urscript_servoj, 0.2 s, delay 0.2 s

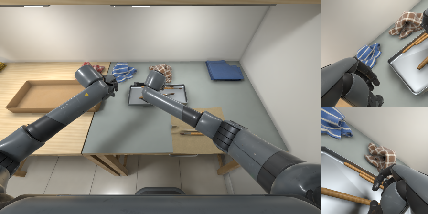R joints 44 10 -53 70 6 -74 71, 650 19 39, 0 0 -100, 98 -18 0, 10, tips 17 28 107, 26 65 109, 6 44 75, -13 40 67. L joints 23 52 -36 107 29 -65 47, 606 247 91, 0 0 -100, -100 0 0, 19, tips 17 -29 123, 25 -65 124, 6 -65 124, -13 -40 67. Torso joints 664. Base. Head 0 54. Camera 123 1 629, 58 0 -81, 0 -100 0
servoj([0.7609, 0.1705, -0.9333, 1.2284, 0.1018, -1.2953, 1.2378]) # right
rq_move(229) # right
set_thumb([0.017, 0.028, 0.107]) # right
set_index([0.026, 0.065, 0.109]) # right
set_middle([0.006, 0.044, 0.075]) # right
set_ring([-0.013, 0.040, 0.067]) # right
servoj([0.3943, 0.9037, -0.6214, 1.8709, 0.5038, -1.1391, 0.8229]) # left
rq_move(204) # left
set_thumb([0.017, -0.029, 0.123]) # left
set_index([0.025, -0.065, 0.124]) # left
set_middle([0.006, -0.065, 0.124]) # left
set_ring([-0.013, -0.040, 0.067]) # left
set_torso([0.664])
set_base([0.000, 0.000, 0.0000])
set_head([0.0000, 0.9494])

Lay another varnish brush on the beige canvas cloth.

servoj([0.7345, 0.1927, -0.9627, 1.1969, 0.1260, -1.1571, 1.1465]) # right
set_thumb([0.017, 0.028, 0.108]) # right
set_index([0.025, 0.065, 0.109]) # right
rq_move(203) # left
set_thumb([0.017, -0.029, 0.124]) # left
set_middle([0.006, -0.065, 0.125]) # left
